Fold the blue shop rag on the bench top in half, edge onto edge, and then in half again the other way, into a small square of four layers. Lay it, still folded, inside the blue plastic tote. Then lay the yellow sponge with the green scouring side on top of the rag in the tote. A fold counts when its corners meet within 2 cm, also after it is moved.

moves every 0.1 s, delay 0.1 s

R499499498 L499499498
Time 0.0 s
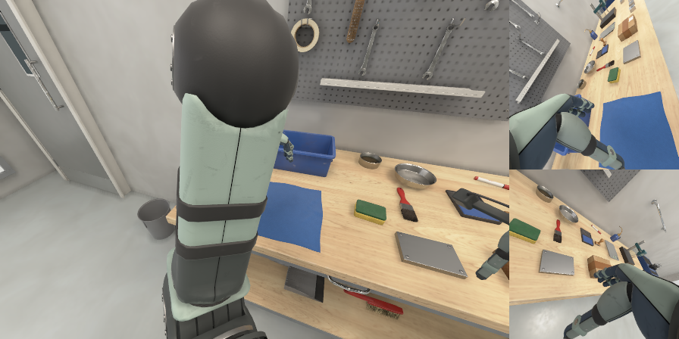C537 R606584294500600500590500544080t513490603i518589604m503590605r489590602e569529218 L517579358500600499410499456081t513510603i518411604m503411605r489410602e500511290

R499497498 L499496498
R499490499e500492501 L500490499e501491501
R500484498e501485501 L500484499e501484502
R500485498e501485501 L499485498e502484502
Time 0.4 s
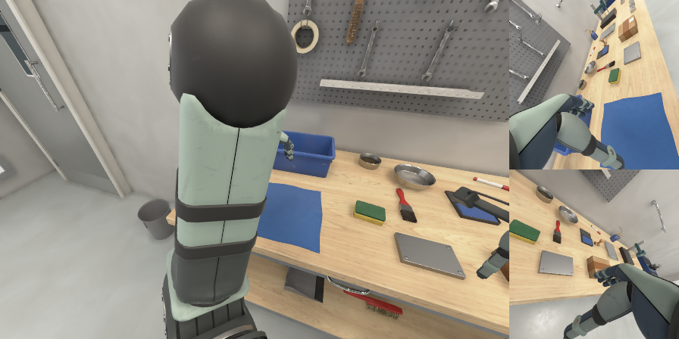C537 R606583294500600500590500544080t513490603i518589604m503590605r489590602e568530218 L517579359500600499410499456081t513510603i518411604m503411605r489410602e499512289

R499492498e501492501 L499491498e501491502
hold
R500499499
hold
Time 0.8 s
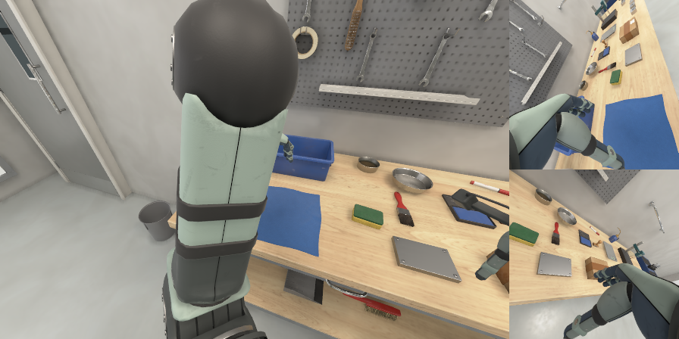C537 R606584294500600500590500544080t513490603i518589604m503590605r489590602e569529218 L517580359500600499410499456081t513510603i518411604m503411605r489410602e500511290

hold
L501501499501501500500
L513514506502505500500t500497501i500503501m500504500r500504500e519508517
L527528513503510501500t500493501i500507501m500507500r500507500e528514530
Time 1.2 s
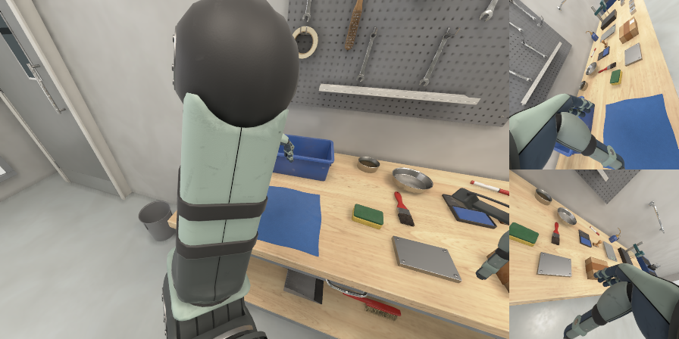C537 R606584294500600500590500544080t513490603i518589604m503590605r489590602e569529218 L518580359500600500409500458081t513510603i518411604m503411605r489410602e500511290

L534534518504512501500t500490501i500510501m500510500r500510500e524516532
L534535519505512500500t500489500i500511500m500511500r500511500
L531534517505512500500t500489500i500510500m500512500r500511500
L530533515505512500500t500489500i500511500m500512500r500511500
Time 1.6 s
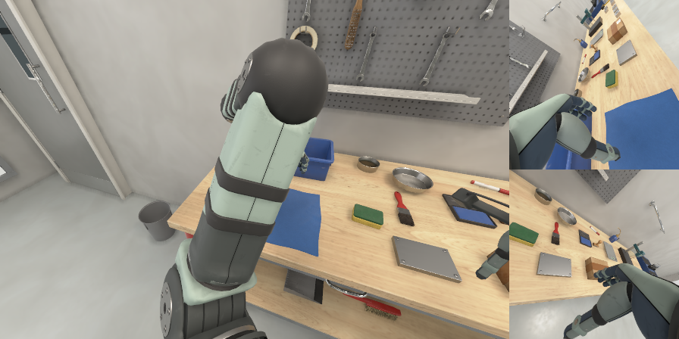C537 R606584294500600500590500544080t513490603i518589604m503590605r489590602e568529218 L532596367499600506403500474064t513499605i518423605m503422605r490422602e510518303

L531533515505511500500t500488500i500511500m500512500r500511500
L532533516505511501500t500494500i500502500m500501500r500506500
L533534518505512501500t501480497i500509499m500505499r500505500
L533534518505512500500t499500500i500502500m500502500r500501500
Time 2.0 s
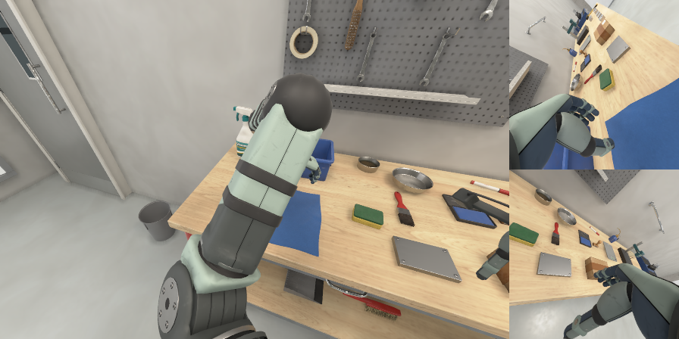C537 R606583294500600500590500544080t513490603i518589604m503590605r489590602e569529218 L546611376499599513400500492044t513488605i518432606m503432605r490433602e517527316

L530535519504512500500t500499500i500504500m500505500r500503500
L527536520503513500500t500491498i500507499m500504499
L523536522502513500500t500502500i500501500m500501500
L520535521501512499500i500499500
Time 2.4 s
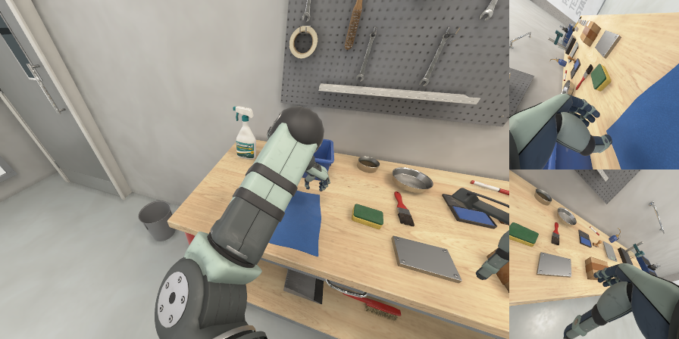C537 R606584294500600500590500544080t513490603i518589604m503590605r489590602e568529218 L559627385501599517401500512029t513479604i518439605m503437605r490435602e521542328

L511521513500508499500t500507501
hold
L500497498
L500497496
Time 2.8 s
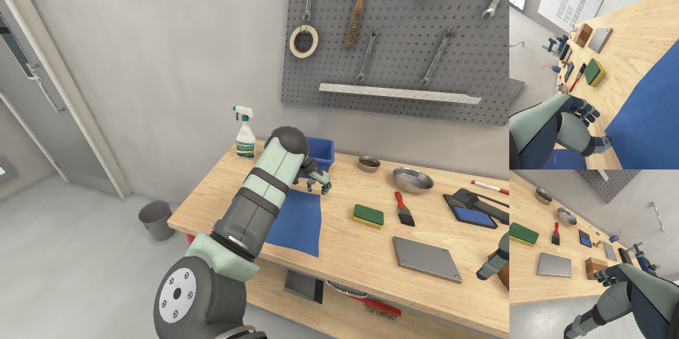C537 R606584294500600500590500544080t513490603i518589604m503590605r489590602e568528217 L563635390504599516402500521036t513485604i518437605m503436605r490436602e519556337

hold
hold
hold
L498499498
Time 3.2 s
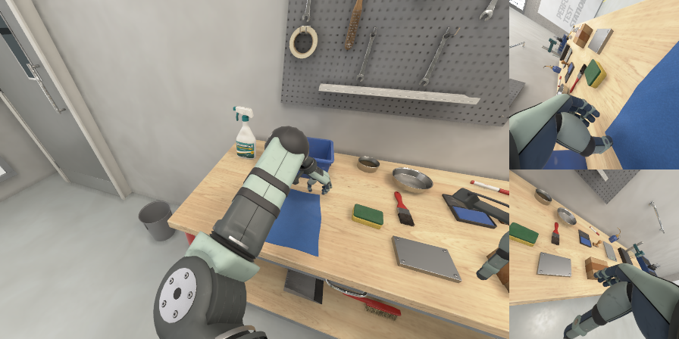C537 R606584294500600500590500544080t513490603i518589604m503590605r489590602e568528218 L563635390504599517402500521036t513485604i518436605m503436605r490436602e519556338

hold
hold
L500498498
hold
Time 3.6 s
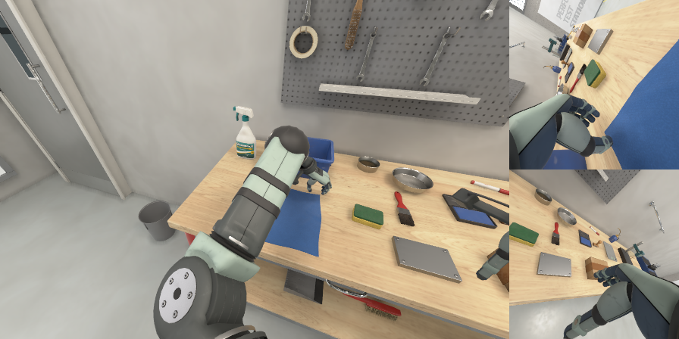C537 R606583294500600500590500544080t513490603i518589604m503590605r489590602e568528218 L563635390504599517402500521036t513485604i518436605m503436605r490436602e519555338

L501506501
L504519504
L505526506
L503524505
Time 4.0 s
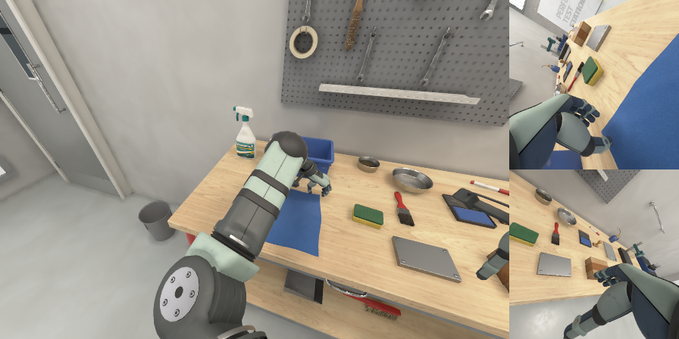C537 R606583294500600500590500544080t513490603i518589604m503590605r489590602e568528218 L564641392504599517402500521036t513485604i518436605m503436605r490436602e519559339

L501518501
L500513499
L499510498
hold
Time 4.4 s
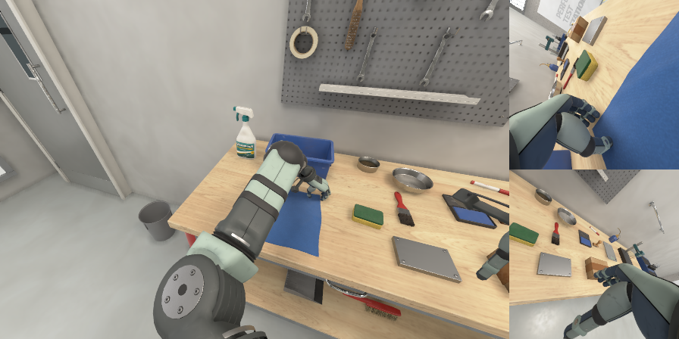C537 R606583294500600500590500544080t513490603i518589604m503590605r489590602e569529218 L566647393505598517402501521036t512485604i517438605m503436605r490436602e519566342

hold
Li501497501
hold
R500500500 L497508500t501496500i501500501m500503500r500503500
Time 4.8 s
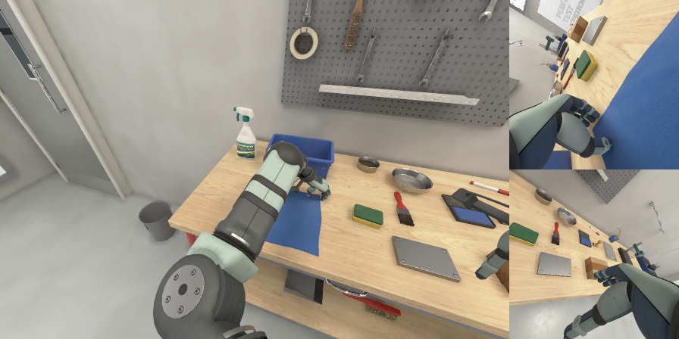C537 R606584295500600500590500544080t513490603i518589604m503590605r489590602e569529219 L566647394505598517402501521036t512486604i517439605m503436605r490436602e519567343

L495505500t501494500m500501500r500506500
L494503500t501489499i501504500m500502500
L494503500t502485497i500508498m500503499r500504500
L493503500t501487497i500509498m500504499r500503500
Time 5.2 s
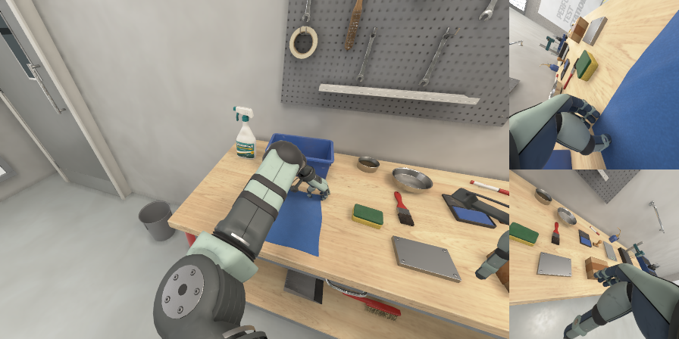C537 R606584294500600500590500544080t513490603i518589604m503590605r489590602e568529218 L565647393505598517402501521029t513479604i517437605m503438605r490441602e518566342

L492503500t501491498i500510498m500505499r500503500
L493502499t500495499r500503500
L493502499i500506500m500503500r500503500
L494502499t500499500i500504500m500502500r500503500
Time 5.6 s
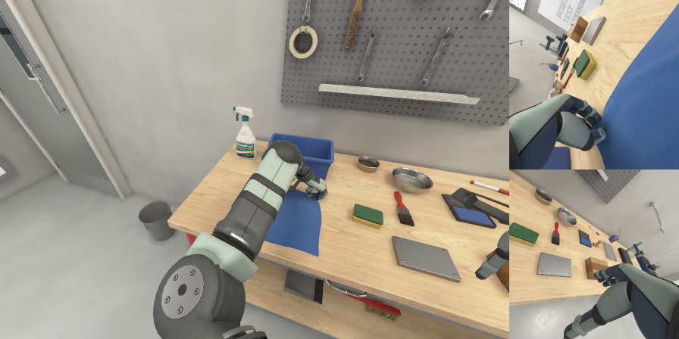C537 R606583294500600500590500544080t513490603i518589604m503590605r489590602e568529218 L563647394505598517402501521011t514468601i517446603m504443604r490444602e518566342

L494502500t500497500i500505500m500503500r500503500
Lm500503500r500503500
Lt500497499i500505499m500503500
Lt500497499i500505499m500503500r500503500
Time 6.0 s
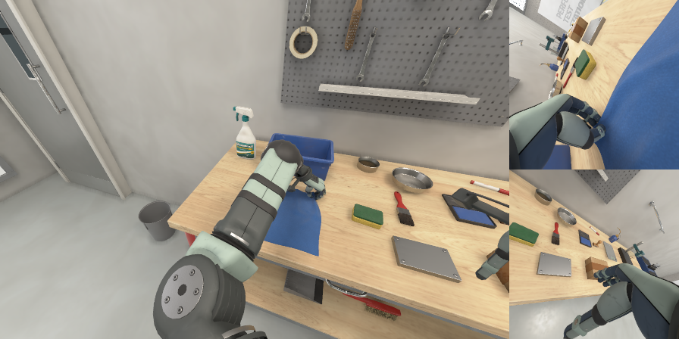C537 R606584294500600500590500544080t513490603i518589604m503590605r489590602e568529218 L562647394505598517402501521006t514466601i517448604m504446604r490448602e517566343

Lt500497499i500505499m500503500r500503500
L496500499
L490492500501500501500t500498500r500502500
L485482502502500500500t500497500i500504500m500502500
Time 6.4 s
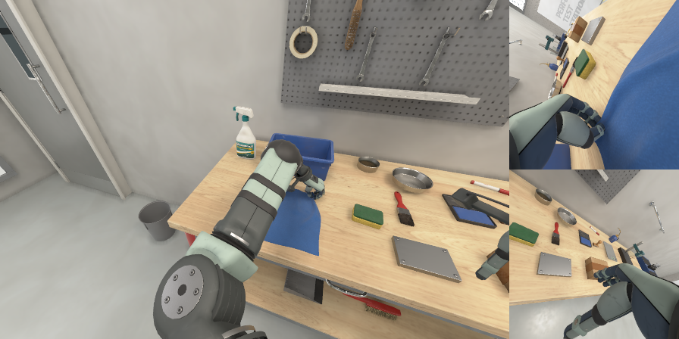C537 R606584294500600500590500544080t513490603i518589604m503590605r489590602e568528218 L561647394504598517402500521001t514464601i517452603m504449604r490451602e517566342

L484476502502500499500t500498500i500503500m500501500r500502500
L481475503502500499500t499502501i500501500
L475475505502500498500i500501500r500503500
L470475508501500498500t499502501
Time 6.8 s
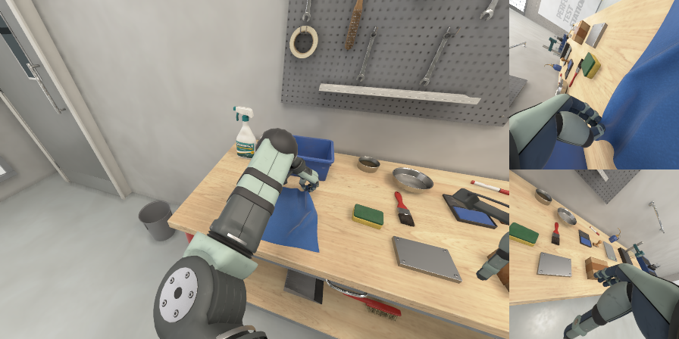C537 R606583294500600500590500544080t513490603i518589604m503590605r489590602e568528217 L554637396506598520402501521001t514465602i517452604m504450604r490453602e514558341

L466478510500501497500
L463482511500501497500e467497510
L461490512500500496500e461502511
L461497512500500494500t500499500i500501500m500501500e456511513
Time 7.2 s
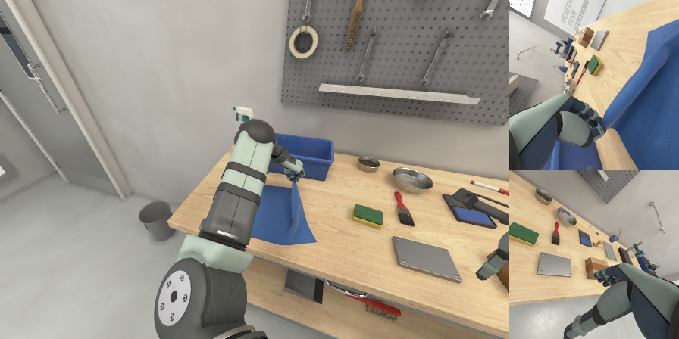C537 R606584294500600500590500544080t513490603i518589604m503590605r489590602e568528217 L541629400510597520402505522002t513466603i517453604m504450604r490455602e503554344

L463506511500500493500e456519513
L465512510500500493500e458527513
L469517509499500493500t500499500r500501500e460534510
L473518507499500494500e464536507
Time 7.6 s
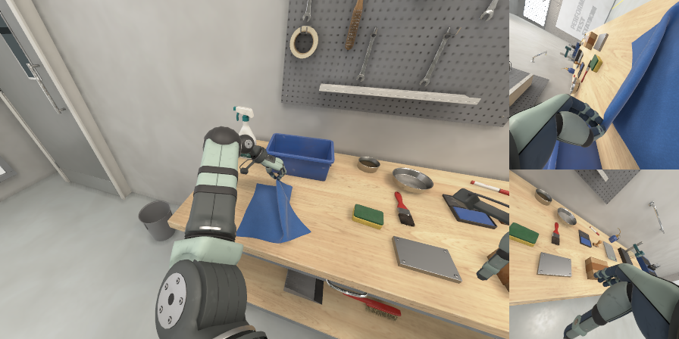C537 R606584294500600500590500544080t513490603i518589604m503590605r489590602e569528217 L524632407521596520404516522001t513466603i517453604m504451604r490455602e484561349

L483511503i500501500
L494503499500500499500
Lm500501501
hold
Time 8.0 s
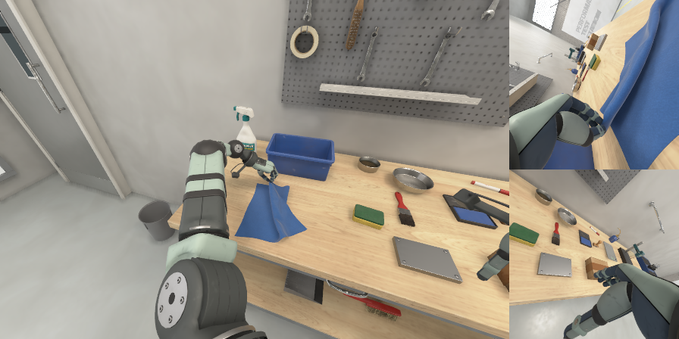C537 R606583294500600500590500544080t513490603i518589604m503590605r489590602e569529217 L518637408525595519405521522001t513466603i517453605m504451604r490456602e475570350

Lt500498499i500502499m500501500r500501500
L499499498
hold
Lm500501500
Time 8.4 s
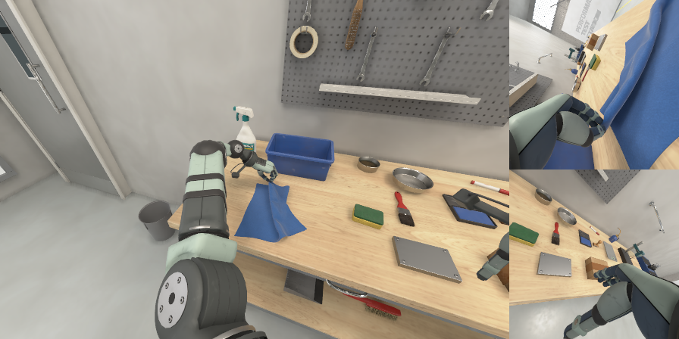C537 R606584294500600500590500544080t513490603i518589604m503590605r489590602e569529217 L518637408525595519405521522000t513466603i517453604m504452604r490456602e475570350

Lt500498500
L497503497500500498500
L489511497499500494500
L483517498498500492500
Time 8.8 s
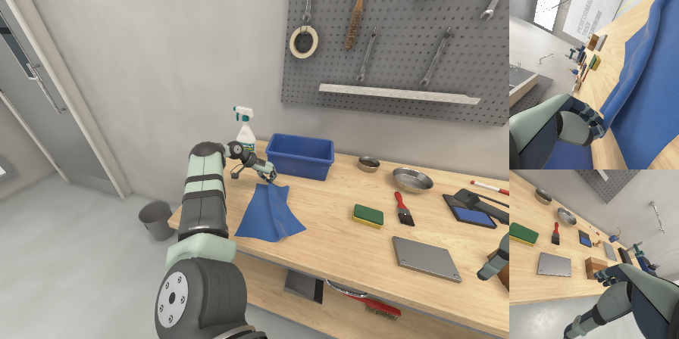C537 R606584294500600500590500544080t513490603i518589604m503590605r489590602e569529217 L517638408527594518405523522000t513466603i517453604m504453605r490457602e473572350

L480518499498500491500
L485512499499500493500i500502500
L495502497t500501500i500501500m500499500r500497500
L503497496500500499500t500506501i500496501m500496501r500493500
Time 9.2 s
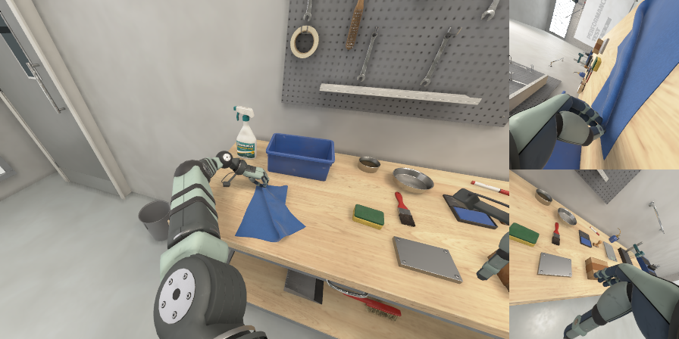C537 R606583294500600500590500544080t513490603i518589604m503590605r489590602e570529217 L511645409538591516408534521000t513466603i517453605m504453605r490457602e463584348

L504496496t500507501m500495500r500492500
L503497496i500495501m500496501
L502497497t500506500i500495500m500496500r500494500
L501497497t500503500i500497499m500498500r500497500
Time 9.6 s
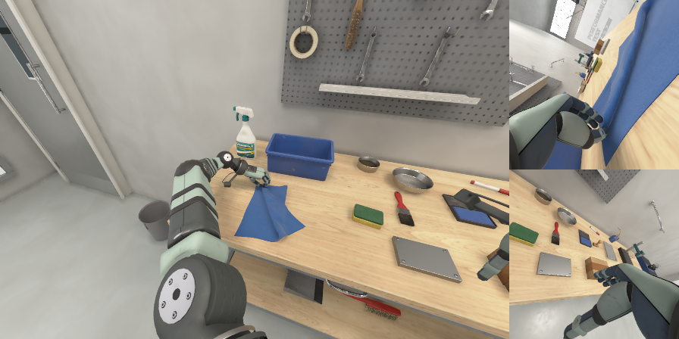C537 R606584294500600500590500544080t513490603i518589604m503590605r489590602e569529217 L512644408538591516408534521011t513472604i517449606m504448605r490449602e463584349

L502497497t500505500i500495500m500495500r500495500
L500493497501499502500t500502500i500498500m500498500r500498500
L497485495502500506500t500505500i500495500m500495500r500495500
L496478492502501507500t500507500i500493500m500493500r500493500
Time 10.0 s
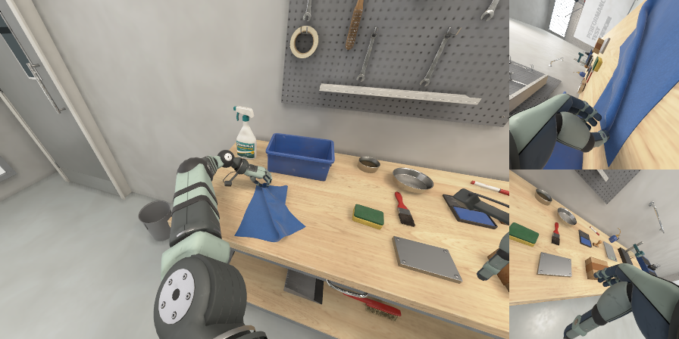C537 R606584294500600500590500544080t513490603i518589604m503590605r489590602e569529217 L512643408535592517407532521019t513476604i517445605m504445605r490444602e464583349

L498477488501501508500t500508500i500493500m500493500r500492500
L501480483501501509500m500495500r500495500
L503481480500501510500e530454494
L508486473499501509500i500499500e528454489
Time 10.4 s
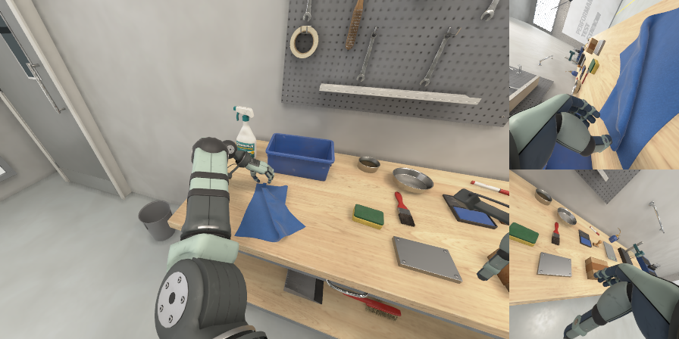C537 R606584294500600500590500544080t513490603i518589604m503590605r489590602e569529217 L512634403524595518405519523033t513483604i517438605m504438605r490437602e476568350

L516493464498501507500e530458486
L522498459496502507500e528463483
L525499457495502507500e524467481
L526499457495502507500e527472480
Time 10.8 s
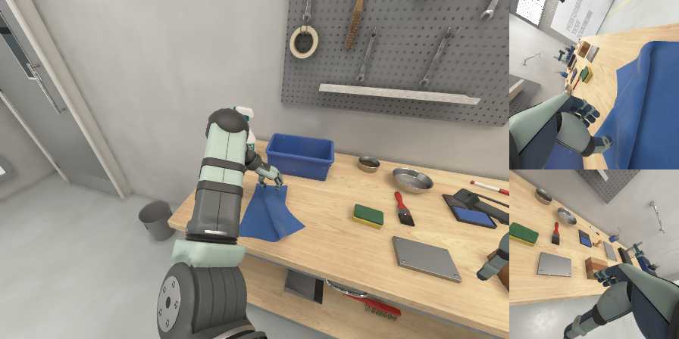C537 R606584294500600500590500544080t513490603i518589604m503590605r489590602e569529217 L520631389513598514403510524035t513484604i517437605m504437605r490437602e489549344

L525499457496503507500
L526501458496503506500
L526505458495502506500
L525511461495501505500
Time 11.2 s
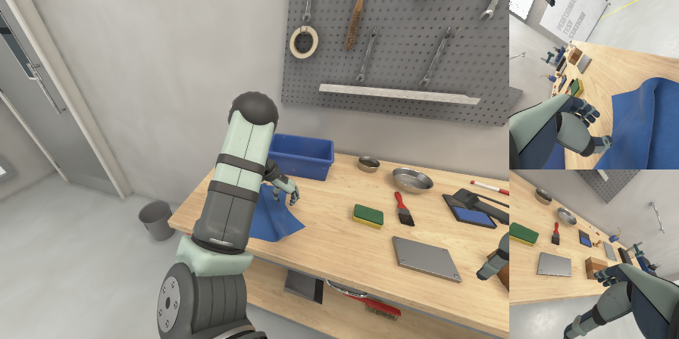C537 R606584294500600500590500544080t513490603i518589604m503590605r489590602e569529218 L531632371504600507404502527035t513484604i517437605m504437605r490437602e502538335

L523519463494500503500
L516517474495500501500
L507507488
hold
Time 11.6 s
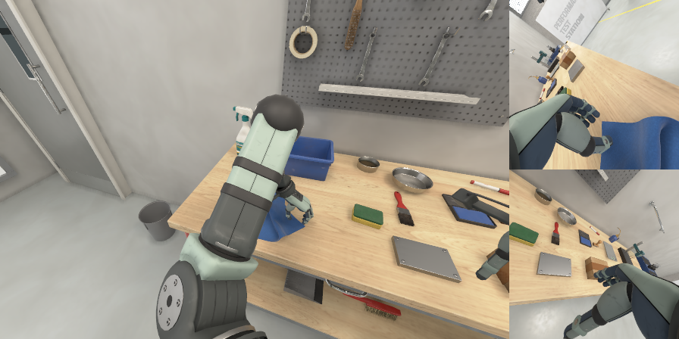C537 R606584294500600500590500544080t513490603i518589604m503590605r489590602e568529218 L539638358500600500404500528035t513484604i517437605m504437605r490437602e512538330

hold
hold
hold
L504508504500495500500
